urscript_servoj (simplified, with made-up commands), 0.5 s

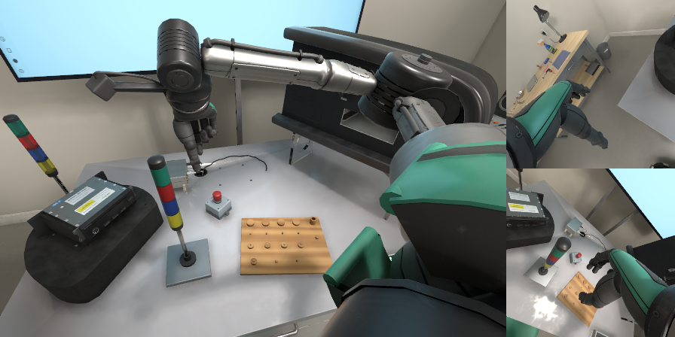R joints 97 62 -82 124 69 -101 84, 424 -223 1221, -11 1 -99, 88 -46 -10, 50, tips 15 14 125, 24 80 125, 6 79 125, -10 40 66, -21 40 59. L joints 19 18 3 123 -2 -111 29, 449 330 1129, -1 0 -100, -82 -57 1, 96, tips 15 12 123, 21 -106 124, 4 -106 125, -13 -107 122, -28 -104 102. Torso joints 416. Base. Head -42 38. Camera 67 -58 1488, 58 -53 -62, -67 -74 0
right: servoj([1.6952, 1.0769, -1.4284, 2.1629, 1.1970, -1.7571, 1.4649])
right: rq_move(121)
right: set_thumb([0.015, 0.014, 0.125])
right: set_index([0.024, 0.080, 0.125])
right: set_middle([0.006, 0.079, 0.125])
right: set_ring([-0.010, 0.040, 0.066])
right: set_little([-0.021, 0.040, 0.059])
left: servoj([0.3367, 0.3190, 0.0564, 2.1408, -0.0311, -1.9382, 0.5076])
left: rq_move(0)
left: set_thumb([0.015, 0.012, 0.123])
left: set_index([0.021, -0.106, 0.124])
left: set_middle([0.004, -0.106, 0.125])
left: set_ring([-0.013, -0.107, 0.122])
left: set_little([-0.028, -0.104, 0.102])
set_torso([0.416])
set_base([0.000, 0.000, 0.0000])
set_head([-0.7321, 0.6616])

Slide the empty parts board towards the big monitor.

right: servoj([1.3890, 1.0357, -1.1141, 2.1688, 1.2691, -1.7427, 1.1752])
right: set_index([0.024, 0.079, 0.125])
right: set_middle([0.006, 0.080, 0.125])
right: set_little([-0.022, 0.040, 0.059])
left: servoj([0.3360, 0.3267, 0.0532, 2.1412, -0.0235, -1.9403, 0.5145])
set_torso([0.415])
